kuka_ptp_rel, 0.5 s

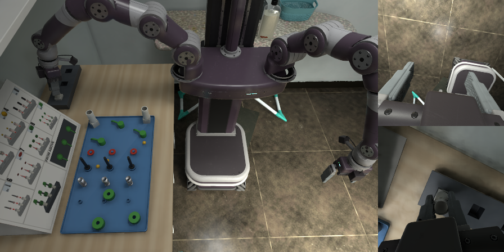R joints 89 45 11 70 14 42 -46, 114 -744 879, 17 -21 -96, -79 -61 0, 25. L joints 26 44 15 91 1 29 -27, 450 371 777, 0 0 -100, 0 -100 0, 94. Torso joints 631. Base. Camera 839 -182 1633, -59 0 -81, -1 100 1

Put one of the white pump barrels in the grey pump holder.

R: PTP_REL {A1 -0.04, A2 0.28, A3 0.13, A4 -0.09, A5 -0.01, A6 -0.29, A7 0.01}
R: GRIP(42.2)
